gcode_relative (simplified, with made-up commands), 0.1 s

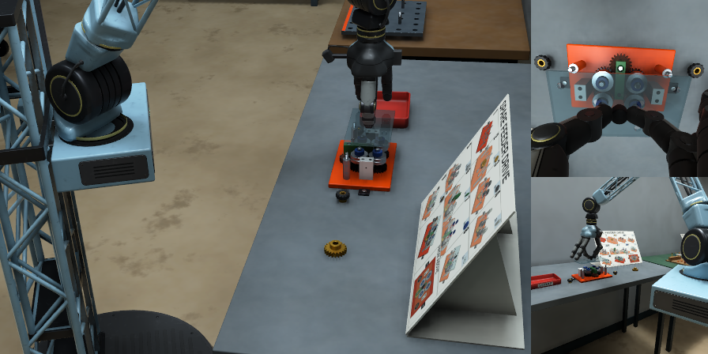R 656 -49 133, 0 0 -100, 35 94 0, 14, tips 0 -20 174, 30 105 172, 0 17 177, -30 106 171. Camera 207 -1664 949, 11 86 -50, 99 -15 -5

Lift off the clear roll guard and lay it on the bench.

G91 G1 X19.7 Y-7.5 Z-4.2 A0.0 B0.0 C0.0 S0.0
M100 (ring) 0.0 -2.2 1.1
